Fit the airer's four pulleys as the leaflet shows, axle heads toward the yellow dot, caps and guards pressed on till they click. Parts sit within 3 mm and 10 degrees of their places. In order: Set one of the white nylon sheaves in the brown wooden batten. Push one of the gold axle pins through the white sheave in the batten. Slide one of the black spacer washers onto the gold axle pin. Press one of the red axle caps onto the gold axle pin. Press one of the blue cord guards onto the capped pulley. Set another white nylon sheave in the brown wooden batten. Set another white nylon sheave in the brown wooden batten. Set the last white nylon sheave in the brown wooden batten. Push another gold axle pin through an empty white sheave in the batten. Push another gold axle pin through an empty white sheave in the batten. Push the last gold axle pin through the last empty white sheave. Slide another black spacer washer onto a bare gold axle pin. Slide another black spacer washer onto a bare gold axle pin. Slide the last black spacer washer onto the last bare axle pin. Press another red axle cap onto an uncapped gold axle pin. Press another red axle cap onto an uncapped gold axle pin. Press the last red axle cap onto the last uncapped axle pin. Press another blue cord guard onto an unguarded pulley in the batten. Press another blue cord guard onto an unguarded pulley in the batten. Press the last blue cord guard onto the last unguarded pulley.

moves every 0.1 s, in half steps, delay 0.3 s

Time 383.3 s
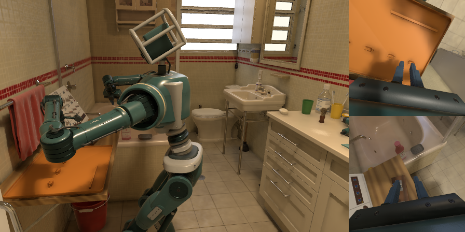C517 R404608656506582557599501487036e468563655 L381615481497600500528500404017e416576416

hold
hold
hold
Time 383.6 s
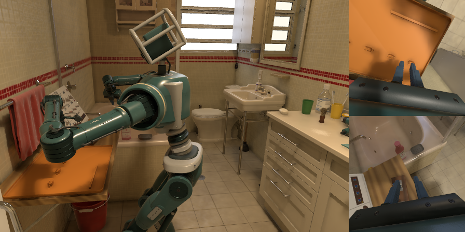C517 R404608656506582557599501487036e468563655 L381615481497600500528500404017e416576416

done
